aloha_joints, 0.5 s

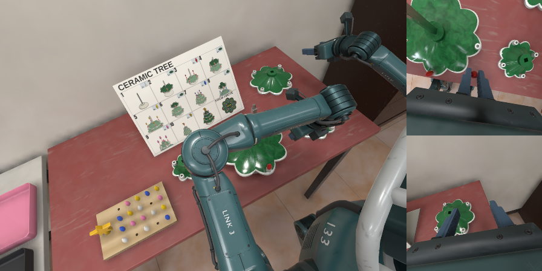R joints 57 57 -34 97 -136 67 31, 633 -391 970, 84 -8 -53, -9 -100 0, 65. L joints 113 -4 -91 95 -85 89 99, 375 -109 939, 30 1 -95, 1 -100 -1, 14. Torso joints 258. Base. Camera 128 231 1518, 56 -13 -82, -43 -89 -15
[1.972, -0.063, -1.588, 1.662, -1.479, 1.546, 1.728, 0.13, 0.986, 0.987, -0.601, 1.688, -2.375, 1.169, 0.542, 0.59, 0.258, 0.000, 0.000, 0.000]

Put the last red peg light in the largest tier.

[1.909, -0.050, -1.645, 1.499, -1.540, 1.499, 1.550, 0.09, 0.985, 0.989, -0.600, 1.689, -2.374, 1.168, 0.542, 0.59, 0.258, 0.000, 0.000, 0.000]
